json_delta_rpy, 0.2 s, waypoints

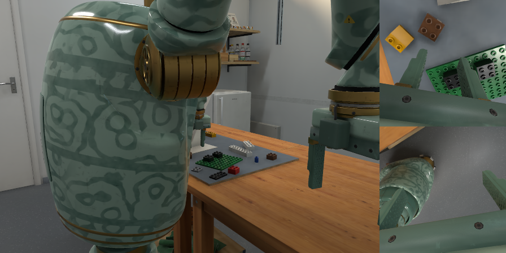R 294 -373 206, 0 0 -100, 0 -100 0, 110. L 351 419 77, 1 8 -100, 100 -3 1, 45. Base. Camera -36 -654 386, 31 93 -20, 95 -32 -1

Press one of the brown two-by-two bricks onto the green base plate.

{"left": {"position": {"x": -12.3, "y": 16.5, "z": -1.4}, "rotation": {"roll": -2.5, "pitch": 0.2, "yaw": -8.5}}}
